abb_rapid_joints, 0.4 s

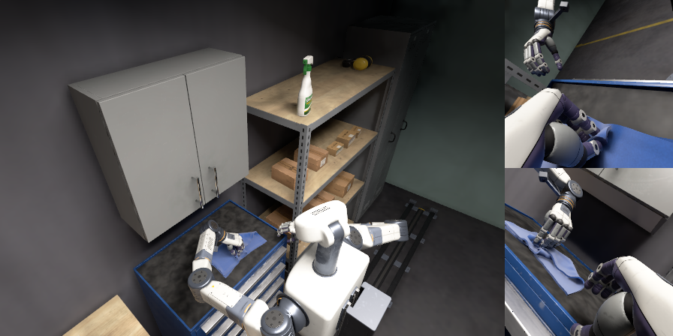R joints -53 61 19 131 1 0 50, 403 -284 51, 55 29 -78, 69 37 63, 51, tips 15 14 125, 21 80 126, 4 80 126, -12 80 121, -27 82 109. L joints 76 7 -88 55 122 -80 -90, 531 -59 33, -7 -8 -99, 66 74 -10, 3, tips 15 -34 125, 22 -51 126, 3 -52 126, -13 -47 122, -28 -49 109. Torso joints 800. Base. Camera -165 576 1252, 55 -60 -59, -75 -66 -2
T_ROB_R: MoveAbsJ [-53.3,60.9,19.2,131.4,1.1,0.1,50.0], vmax, fine, tool0;
T_ROB_R: g_MoveTo 51.0;
T_ROB_R: Set_thumb [14.8,13.8,124.6];
T_ROB_R: Set_index [20.7,79.8,125.7];
T_ROB_R: Set_middle [4.4,79.7,125.5];
T_ROB_R: Set_ring [-12.2,80.3,121.5];
T_ROB_R: Set_little [-27.3,82.1,109.4];
T_ROB_L: MoveAbsJ [76.3,7.2,-87.7,55.3,121.9,-80.1,-89.9], vmax, fine, tool0;
T_ROB_L: g_MoveTo 2.8;
T_ROB_L: Set_thumb [15.2,-33.7,125.2];
T_ROB_L: Set_index [21.6,-51.3,125.9];
T_ROB_L: Set_middle [2.7,-51.8,126.2];
T_ROB_L: Set_ring [-12.6,-47.0,121.6];
T_ROB_L: Set_little [-28.0,-49.2,109.1];
Set_torso [799.5];
Set_base [0.0,0.0,0.0];

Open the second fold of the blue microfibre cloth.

T_ROB_R: MoveAbsJ [-53.2,60.9,19.1,131.4,1.1,0.0,50.0], vmax, fine, tool0;
T_ROB_R: g_MoveTo 51.5;
T_ROB_R: Set_thumb [14.7,13.9,124.6];
T_ROB_R: Set_index [20.5,80.5,125.2];
T_ROB_R: Set_middle [4.1,80.4,125.1];
T_ROB_R: Set_little [-27.2,82.1,109.4];
T_ROB_L: MoveAbsJ [79.0,7.0,-87.0,59.3,120.4,-75.8,-79.6], vmax, fine, tool0;
T_ROB_L: g_MoveTo 0.0;
T_ROB_L: Set_thumb [20.2,-72.5,105.9];
T_ROB_L: Set_index [18.3,-28.6,115.1];
T_ROB_L: Set_middle [4.4,-40.7,120.2];
T_ROB_L: Set_ring [-12.6,-46.6,121.3];
T_ROB_L: Set_little [-27.8,-49.4,109.1];
